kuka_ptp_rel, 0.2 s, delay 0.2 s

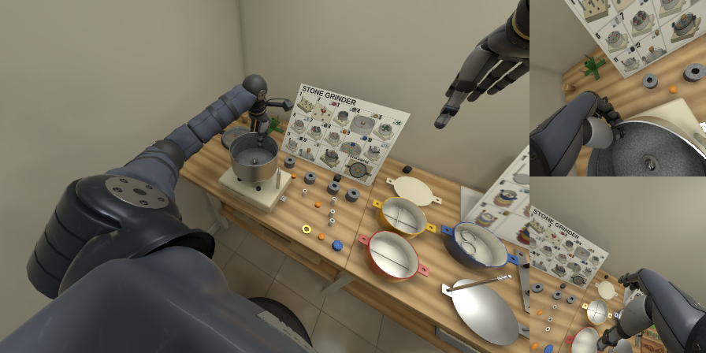R joints 105 15 -72 91 -111 101 -110, 551 4 482, 0 0 -100, 100 0 0, 96, tips 15 -12 123, 21 106 124, 4 106 125, -13 107 122, -28 104 102. L joints 36 50 -21 89 47 -97 30, 530 424 167, -38 -9 -92, -87 -32 39, 1, tips 15 -43 123, 19 -59 125, 5 -59 125, -12 -51 119, -27 -55 109. Torso joints 768. Base. Head 40 52. Camera 109 50 673, 48 40 -78, 64 -77 0

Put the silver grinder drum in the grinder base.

L: PTP_REL {A1 -0.29, A2 -0.20, A3 -0.13, A4 -0.22, A5 -0.25, A6 0.48, A7 0.01}
L: GRIP(0.0)
